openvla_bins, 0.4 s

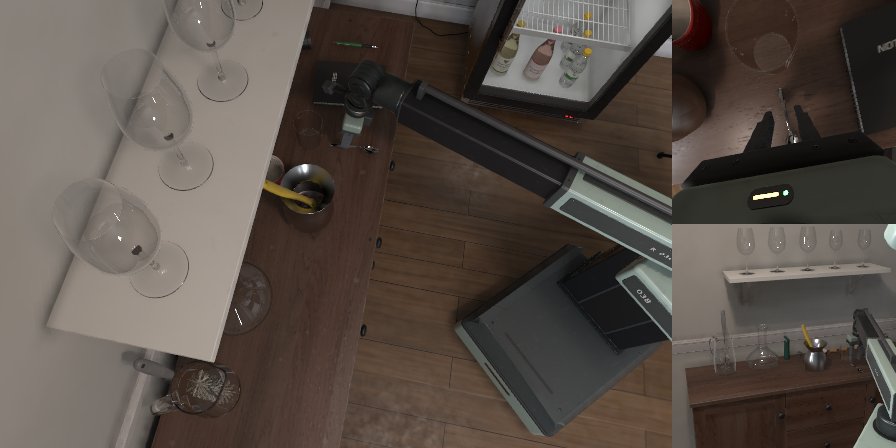R 29 -239 1336, -15 33 93, 19 -92 35, 36. Camera 1222, 1 -36 -93

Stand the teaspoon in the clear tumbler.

128 133 141 128 128 128 83
